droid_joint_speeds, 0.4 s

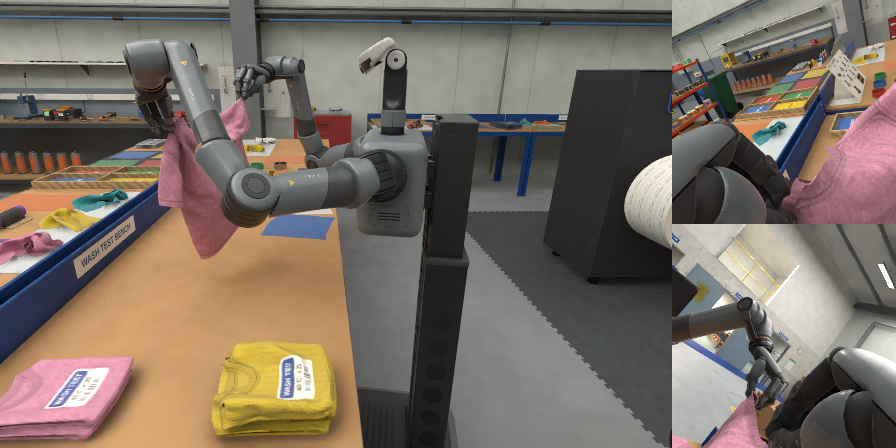R joints 55 40 13 114 100 -85 -3, 497 -111 536, 19 62 -76, 22 73 65, 0, tips 19 47 121, 24 55 125, 6 50 122, -14 43 56. L joints 67 60 -15 95 101 -86 14, 590 164 473, -7 -38 -92, -75 63 -20, 0, tips 16 -46 121, 24 -57 125, 6 -51 123, -13 -49 121. Torso joints 650. Base. Camera 29 1125 606, 14 -93 -35, -99 -15 1

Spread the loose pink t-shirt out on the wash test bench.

[-0.24, 0.06, 0.04, 0.25, -0.21, 0.11, 0.13, 1.00, 0.000, 0.000, 0.000, 0.000, 0.000, 0.000, 0.000, 0.000, 0.000, 0.000, 0.000, 0.000, 0.08, 0.09, -0.01, 0.07, -0.21, 0.08, 0.13, 1.00, 0.000, 0.000, 0.000, 0.000, 0.000, 0.000, 0.000, 0.000, 0.000, 0.000, 0.000, 0.000, 0.000, 0.000, 0.000, 0.000]
